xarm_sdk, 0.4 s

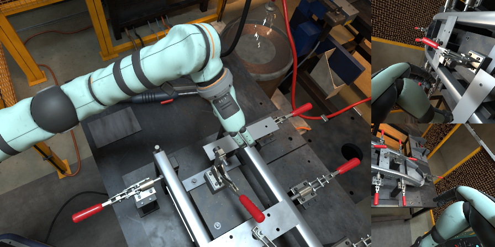R 401 62 529, 0 0 -100, 100 0 0, 81, tips 13 -10 103, 18 89 104, 3 89 105. L 640 552 298, 31 30 -90, -69 72 0, 56, tips 13 -5 104, 18 -74 105, 3 -73 105. Camera 598 265 790, -11 47 -88, 95 30 4
right.set_servo_cartesian([401.1, 61.7, 528.6, -179.8, 0.1, 90.0])
right.set_gripper_position(850)
right.move_thumb(12.6, -10.2, 103.3)
right.move_index(17.8, 89.0, 104.3)
right.move_middle(3.4, 89.5, 105.3)
left.set_servo_cartesian([639.8, 551.5, 297.7, -179.9, 25.4, -136.0])
left.set_gripper_position(591)
left.move_thumb(12.8, -4.8, 104.2)
left.move_index(17.7, -73.9, 105.0)
left.move_middle(3.3, -73.1, 105.0)

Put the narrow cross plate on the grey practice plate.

right.set_servo_cartesian([400.9, 61.5, 528.7, -179.9, 0.0, 90.0])
left.set_servo_cartesian([645.4, 564.7, 247.8, -180.0, 25.3, -136.1])
left.set_gripper_position(598)
left.move_thumb(12.9, -4.7, 104.2)
left.move_middle(3.7, -73.8, 105.2)
